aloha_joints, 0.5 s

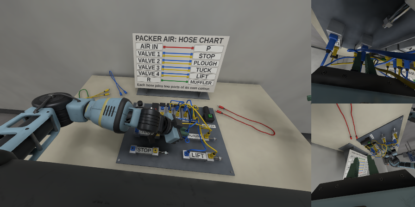R joints 102 84 -69 75 134 -88 -77, 464 -519 251, 26 70 -67, -94 34 0, 25. L joints 94 23 -95 117 47 -43 31, 392 -105 79, 18 -73 -66, 97 26 -2, 13. Torso joints 435. Base. Head 5 50. Camera 176 7 521, 64 6 -76, 9 -100 0
[1.637, 0.401, -1.649, 2.044, 0.813, -0.744, 0.533, 0.11, 1.778, 1.473, -1.211, 1.303, 2.331, -1.542, -1.345, 0.23, 0.435, 0.000, 0.000, 0.000, 0.093, 0.870]

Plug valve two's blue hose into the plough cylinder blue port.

[1.644, 0.406, -1.638, 2.056, 0.818, -0.744, 0.537, 0.00, 1.777, 1.474, -1.212, 1.303, 2.331, -1.541, -1.346, 0.23, 0.435, 0.000, 0.000, 0.000, 0.094, 0.870]
